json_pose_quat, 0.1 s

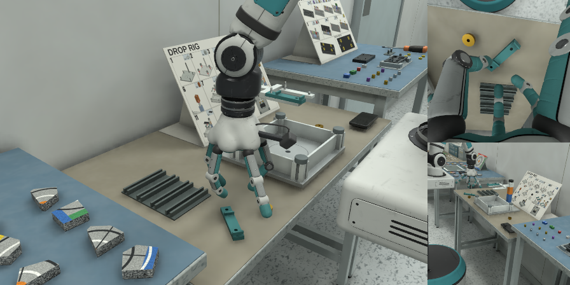R 389 123 90, 0 0 -100, 74 67 0, 46, tips 0 -31 147, 113 -37 129, 18 25 147, -18 25 146, -113 -37 129. Base. Camera 36 642 471, 56 -71 -42, -79 -62 0
{"arm": {"position": [0.389, 0.123, 0.090], "rotation": [0.001, 0.406, 0.914, 0.000], "gripper": 0.046, "thumb": [0.000, -0.031, 0.147], "index": [0.113, -0.037, 0.129], "middle": [0.018, 0.025, 0.147], "ring": [-0.018, 0.025, 0.146], "little": [-0.113, -0.037, 0.129]}, "base": [0.000, 0.000, 0.000]}

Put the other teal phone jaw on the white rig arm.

{"arm": {"position": [0.390, 0.131, 0.074], "rotation": [0.001, 0.349, 0.937, -0.001], "thumb": [0.000, -0.031, 0.146], "ring": [-0.018, 0.024, 0.146]}}
